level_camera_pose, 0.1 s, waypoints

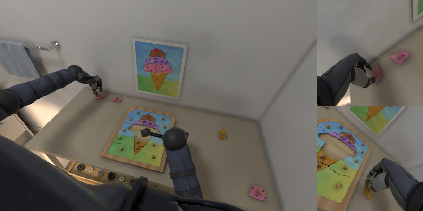R 81 589 377, 2 100 0, 28 -1 96, 0, tips 15 37 124, 16 57 126, 6 44 73, -10 40 65, -21 39 58. L -345 609 756, 0 100 1, -25 1 -97, 12, tips 15 -28 125, 15 -66 125, 6 -43 74, -10 -40 66, -21 -39 59. Base. Camera 656, 2 68 73, 100 -4 0
R520647344502600500528499596000t500500500i500500500m500500500r500500500l500500500 L414652439500600501475501403012t500500500i500500500m500500500r500500500l500500500 B500500500

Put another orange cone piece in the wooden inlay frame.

R524649342501600500511500599011t499491500i499509501r500500502l500500502 L414652439500600501474501403012m500501499r500500499l501500499
